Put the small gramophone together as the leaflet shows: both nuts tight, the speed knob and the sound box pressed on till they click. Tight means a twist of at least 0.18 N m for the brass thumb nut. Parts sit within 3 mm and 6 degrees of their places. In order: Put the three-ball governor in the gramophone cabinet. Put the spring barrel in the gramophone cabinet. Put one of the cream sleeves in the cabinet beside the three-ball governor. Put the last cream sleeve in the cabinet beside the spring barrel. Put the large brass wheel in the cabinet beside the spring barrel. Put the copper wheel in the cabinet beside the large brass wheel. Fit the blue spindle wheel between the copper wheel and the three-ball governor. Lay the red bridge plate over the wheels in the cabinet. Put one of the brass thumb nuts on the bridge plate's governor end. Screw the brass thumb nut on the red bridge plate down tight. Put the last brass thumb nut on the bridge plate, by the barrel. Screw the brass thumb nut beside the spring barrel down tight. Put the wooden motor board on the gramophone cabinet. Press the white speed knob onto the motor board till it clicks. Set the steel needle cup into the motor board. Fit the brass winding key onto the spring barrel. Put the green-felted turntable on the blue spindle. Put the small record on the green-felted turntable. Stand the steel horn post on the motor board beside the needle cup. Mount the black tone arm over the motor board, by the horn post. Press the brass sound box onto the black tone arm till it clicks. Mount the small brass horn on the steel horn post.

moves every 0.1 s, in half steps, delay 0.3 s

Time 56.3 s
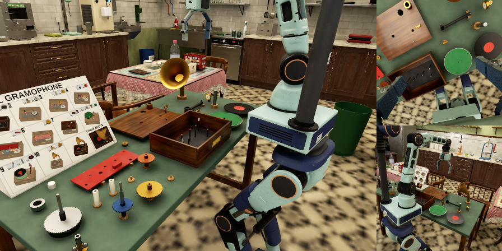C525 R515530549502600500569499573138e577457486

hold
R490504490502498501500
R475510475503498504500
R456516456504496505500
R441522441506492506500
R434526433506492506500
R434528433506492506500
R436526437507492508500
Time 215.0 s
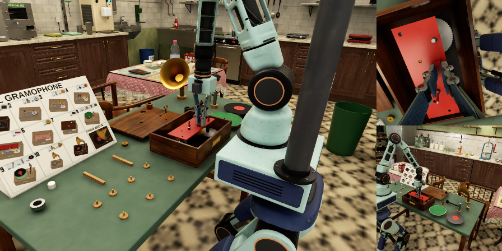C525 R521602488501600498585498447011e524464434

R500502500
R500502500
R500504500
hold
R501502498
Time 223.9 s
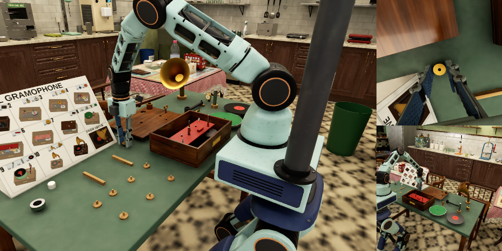C525 R443624481500600498585499447024e485498428

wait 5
R500492500500500500504
R500482500
R504470500
R507456499
R508436498
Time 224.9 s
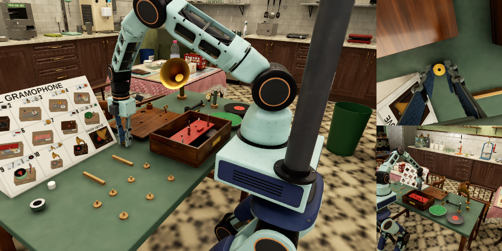C525 R443623481500600498585499447024e485498428

R510420494
R513416493
R516420495
R532438492
R549460485
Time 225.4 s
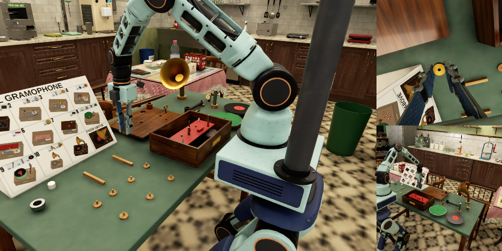C525 R446606480499600498585500447023e491488425

R567478481
R579492479
R582500478
R582502478e542468484
R582502478
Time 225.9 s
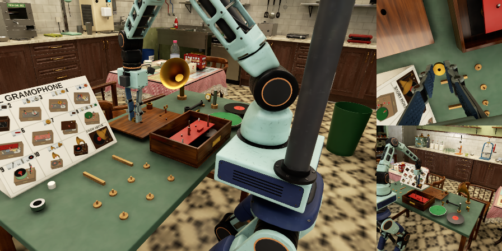C525 R458594477499600498585500447023e502476420

R582502474
R582500474
R582500474
R581498475
R579500474
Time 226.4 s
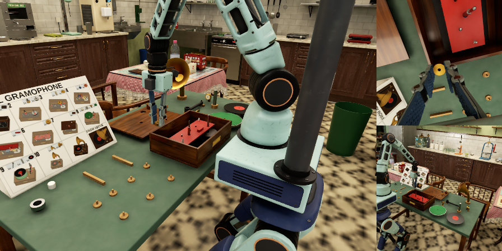C525 R481595470499600498585500447023e516466417

R565516480
R546532486
R522536493
R506530497
R500516500
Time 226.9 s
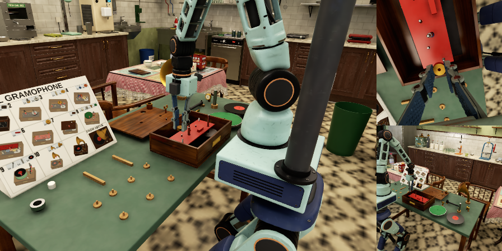C525 R502597464499600498585499448023e530459416

R500504500
R500500500
hold
hold
R500502500
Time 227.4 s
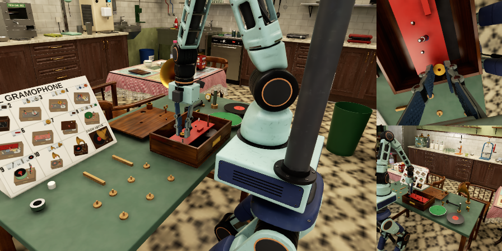C525 R503602463500600498585499447023e526461418

R498504499
R498504499
R500504500
R500504500
R500506500
hold
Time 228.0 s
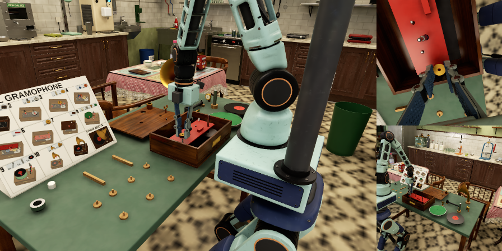C525 R503603463500600498585499447023e525461419

R500504500
hold
R498502499
R500502500
R500504500
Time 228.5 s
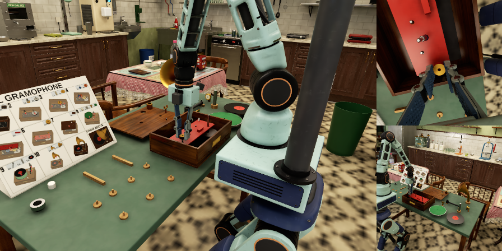C525 R503604463500600498585499448023e524462419

hold
R500502500
R500502500
R500502500
R500502500
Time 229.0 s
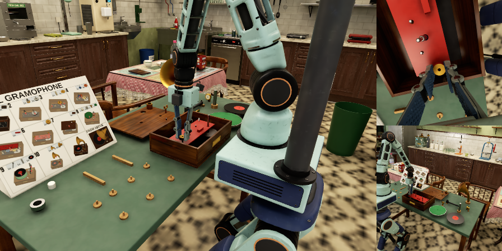C525 R503605463500600498585499447023e523462420

hold
R500502500
R501504498
hold
R500502500
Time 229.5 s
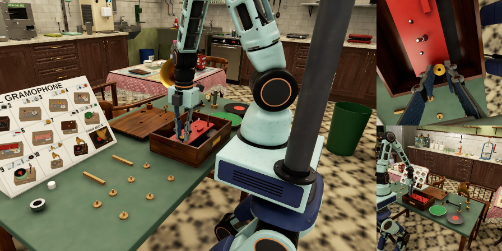C525 R503605463500600498585499447023e523462420

hold
R500502500
R500504500
R499504502
hold
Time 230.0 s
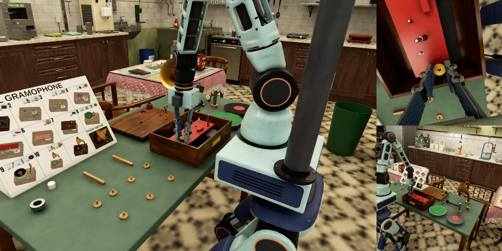C525 R503606463500600498585499447023e522463420

R500500500
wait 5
R498500499500500500490
hold
hold
hold
hold
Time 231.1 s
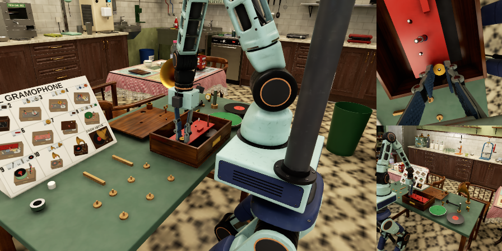C525 R503607463500600498585499447023e522463421

R500500500
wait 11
R500500500500506500500
R500500500500518500500
R500500500500528500500
R500500500500530500500
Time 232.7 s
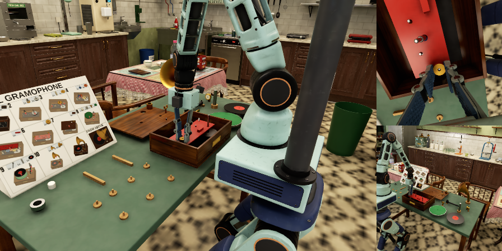C525 R503607463500600498585499447023e522463421

R500500500500530500500
R500500500500530500500
R500500500500530500500
R499500502500530500500
R499500502500530500500
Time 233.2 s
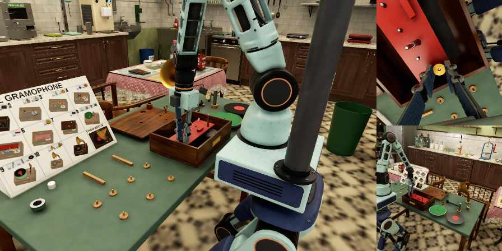C525 R503607463499600498568499427023e520463420

R499500502501530498500
R500500500500530500500
R500500500502530501500
R498500499500530500500
R500500500500530500500
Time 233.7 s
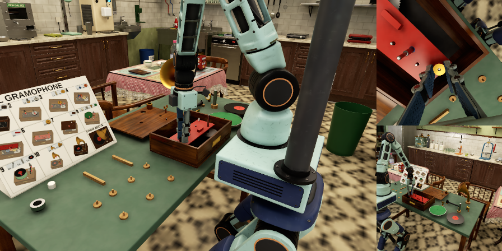C525 R503607463499600498544499410023e518464417

R500500500500530500500
R499500502500530500500
R497500501500530500500
R498500499500530500500
R498500499500524500500
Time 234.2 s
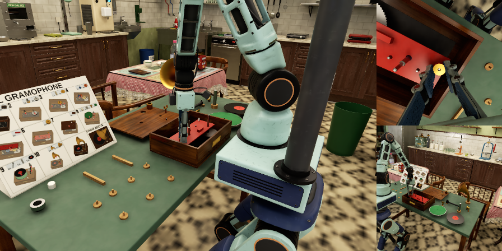C525 R504607463498600498517499401023e517465415

R500500500500512500500
hold
hold
R498500499500512500500
R498500499500536500500
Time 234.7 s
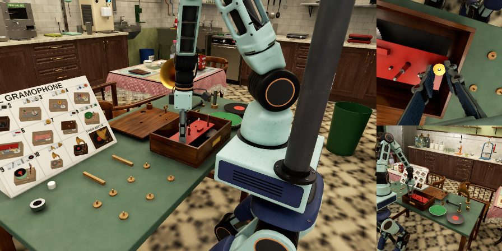C525 R504607463498600499497499400023e515466414

R498500499500554500500
R500500500500560500500
R500500500500560500500
R500500500500560500500
R500500500500560500500
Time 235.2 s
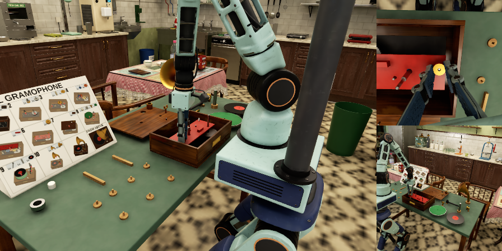C525 R504607462498600500467499406023e513467412

R500500500500560500500
R500500500500560500500
R500500500500560500500
R500500500500560500500
R500500500500560500500
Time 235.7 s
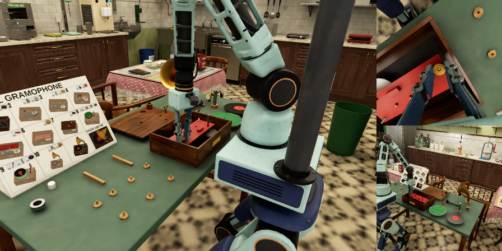C525 R504607462498600501421499439023e508470406

R500500500500548500500
R500500500500524500500
hold
hold
R500500500500500500515
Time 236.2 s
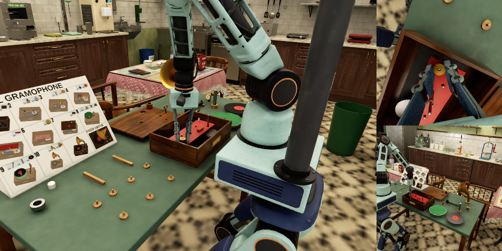C525 R504607462499600502401499485023e503475401

R500500500500500500513
hold
hold
hold
hold
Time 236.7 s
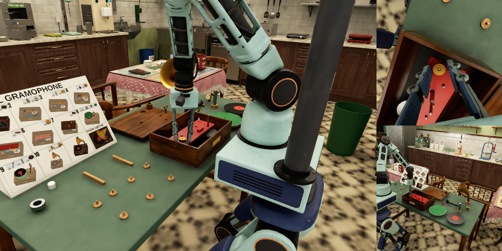C525 R504607462499600502401499486036e503475401

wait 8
R500500500500488500500
R500500500500464500500
R500500500500446500500
R500500500500440500500
R499500502500440500500
R499500502500440500500
R500500500500440500500
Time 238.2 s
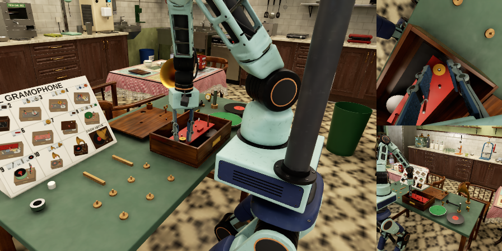C525 R504607462498600501407499463036e505473403

R501500498500442500500
R500500500500440500500
R501500498500440500500
R500500500500440500500
R500500500500440500500
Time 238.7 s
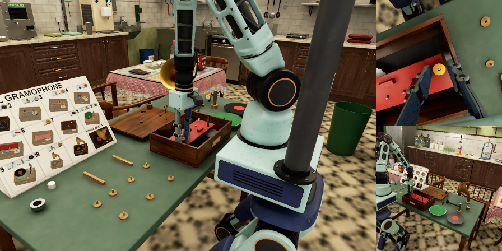C525 R504607462498600500443499418036e510469409

R500500500500440500500
R503500499500442500500
R500498500500440500500
R500498500500440500500
R500500500500440500500
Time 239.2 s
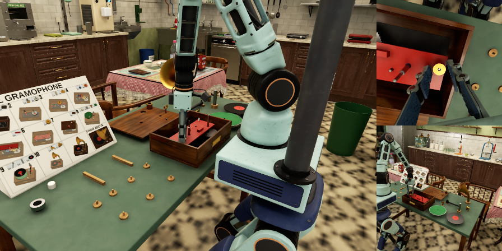C525 R504607462498600499498499400036e515466414

R500500500498440499500
R500500500498440499500
R500500500500442500500
R500500500500440500500
R500500500500440500500
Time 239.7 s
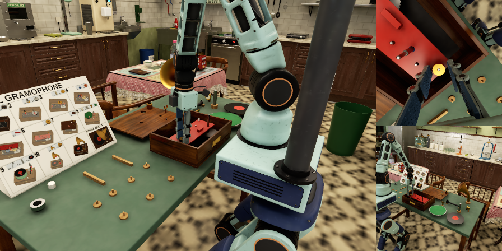C525 R503607463499600498553499415036e519464419

R500500500500440500500
R500500500500440500500
R500500500500440500500
R500500500500442500500
R500500500500442500500
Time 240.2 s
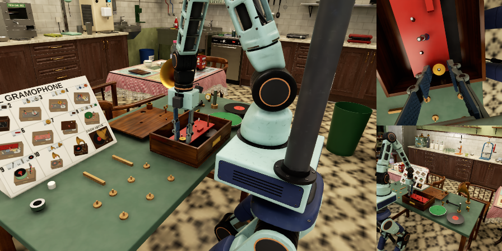C525 R503607462501600498591499459036e523462422

R500500500500452500500
R500500500500476500500
hold
hold
hold
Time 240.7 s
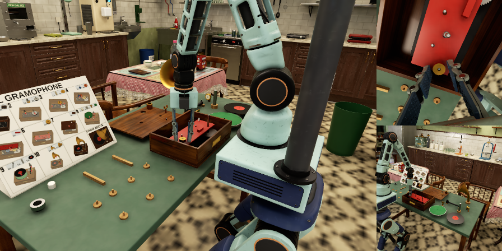C525 R503607462502600499599499511036e526462425

hold
hold
hold
R500500500500500500464
hold
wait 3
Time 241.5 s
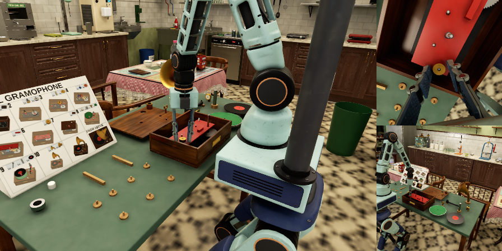C525 R503607462502600499599499514035e526462425

hold
hold
hold
hold
hold
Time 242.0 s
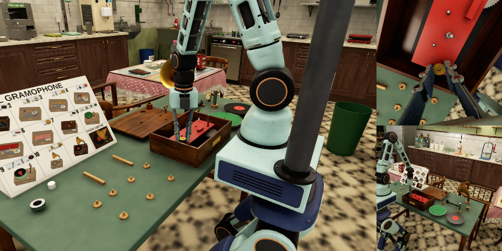C525 R503607462502600499599499514023e526462425

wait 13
R502500501500516500500
R502500501500546500500
R500500500500570500500
R500500500500578500500
R500500500500578500500
R500500500500578500500
R500500500500578500500
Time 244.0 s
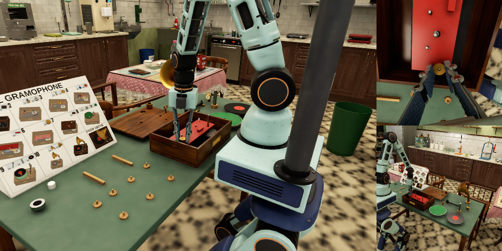C525 R503607462501600498597499476023e525462424

R500500500500578500500
R500500500500576500500
R500500500500576500500
R500500500500576500500
R500500500500576500500
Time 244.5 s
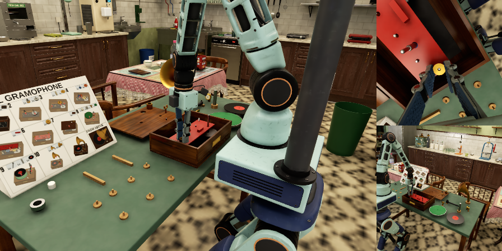C525 R503607463500600498554499416023e520463420

R500500500500578500500
R500500500500578500500
R500500500500578500500
R500500500500576500500
R500500500500578500500
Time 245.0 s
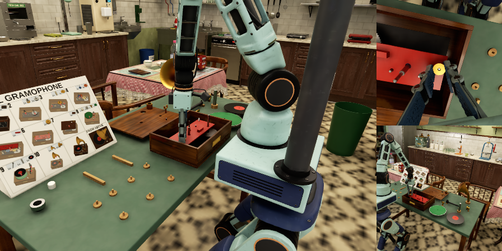C525 R504607463498600499483499401023e515466414

R500500500500578500500
R500500500500578500500
R500500500500578500500
R500500500500576500500
R500500500500562500500
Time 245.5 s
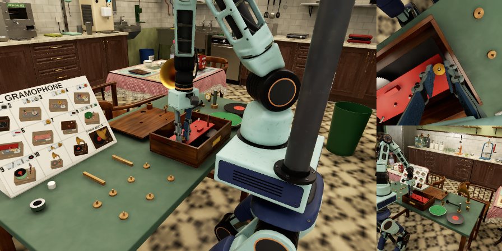C525 R504607462498600500420498440023e509469408

R500500500500530500500
hold
hold
R500500500500500500514
hold
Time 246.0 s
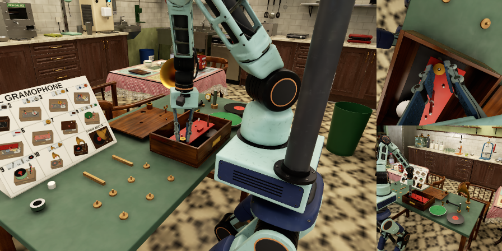C525 R504607462498600501401498486023e504473403

hold
hold
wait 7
R500500500500488500500
R500500500500464500500
R500500500500446500500
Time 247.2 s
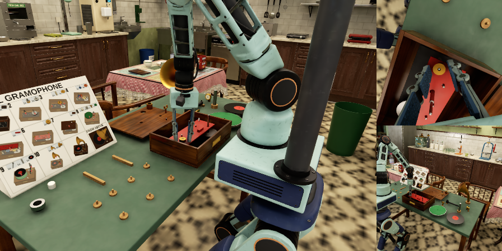C525 R504607462498600501401498486037e504473403

R500500500500440500500
R500500500500440500500
R500500500500440500500
R500500500500438500500
R500500500500440500500
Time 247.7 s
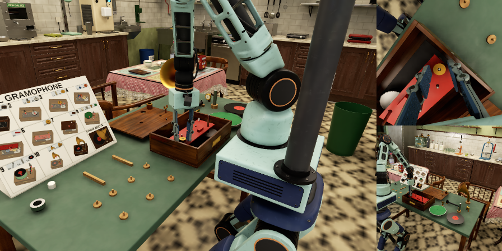C525 R504607462498600500412498452037e507471406

R500500500500442500500
R501500498500440500500
R501500498500440500500
R500500500500440500500
R500500500500440500500
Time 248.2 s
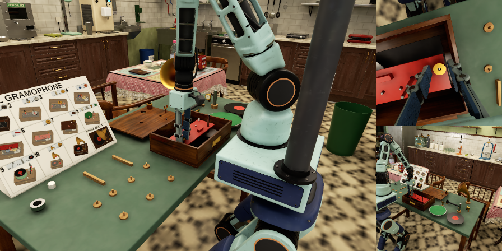C525 R504607463498600500453499412037e512467412

R500498500500440500500
R500498500500440500500
R500500500500440500500
R500500500500440500500
R500500500500440500500
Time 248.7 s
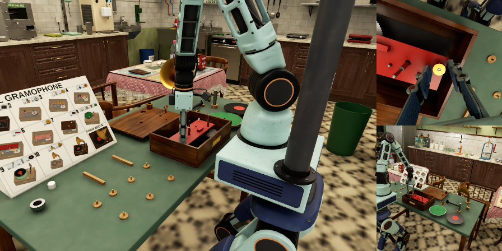C525 R504607463499600499509499400037e517465416

R500500500500440500500
R500500500498442499500
R500500500498442499500
R500500500500440500500
R501500498500440500500
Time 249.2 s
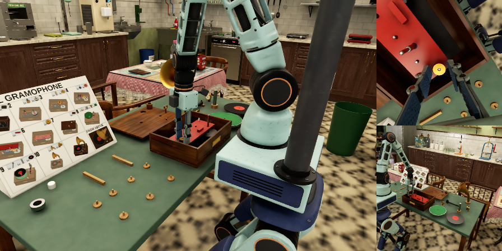C525 R503607463500600498563499422037e521463420

R500500500500440500500
R500500500500440500500
R500500500500440500500
R500500500500440500500
R500500500500454500500
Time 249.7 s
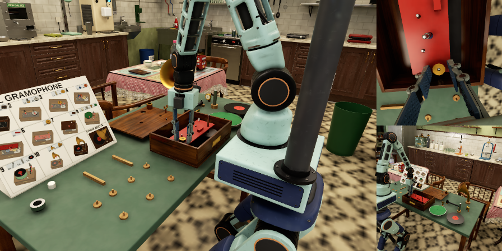C525 R503607462501600498595498469037e524462424

R500500500500478500500
hold
R500500500500500500500
hold
hold
